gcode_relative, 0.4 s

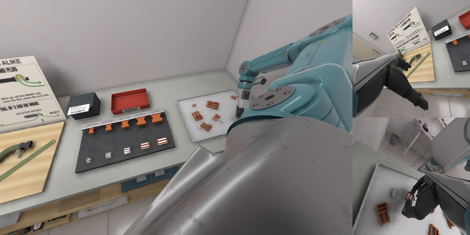R 150 -587 16, 0 0 -100, -45 89 0, 12, tips 17 27 106, 17 65 108, 6 44 70. L 463 226 226, 0 0 -100, -100 0 0, 96, tips 15 12 123, 21 -106 124, 4 -106 125. Base. Head -49 52. Camera 113 -57 524, 41 -47 -78, -75 -66 0

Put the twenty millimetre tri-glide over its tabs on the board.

T1 G91 G1 X6.1 Y22.1 Z-1.3 A-0.2 B0.4 C-15.5 S10.5
